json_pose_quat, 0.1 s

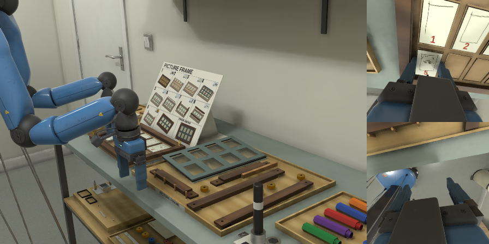R 442 -394 941, 0 0 -100, 36 -93 0, 94. L 420 180 876, 0 0 -100, 34 -94 0, 55. Base. Camera 365 -1520 1470, 19 93 -31, 97 -22 -5
{"right": {"position": [0.442, -0.394, 0.941], "rotation": [0.000, -0.983, -0.186, -0.002], "gripper": 0.094}, "left": {"position": [0.420, 0.180, 0.876], "rotation": [0.001, -0.985, -0.170, -0.001], "gripper": 0.055}, "base": [0.000, 0.000, 0.000]}

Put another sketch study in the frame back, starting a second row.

{"left": {"position": [0.420, 0.180, 0.877], "gripper": 0.070}}
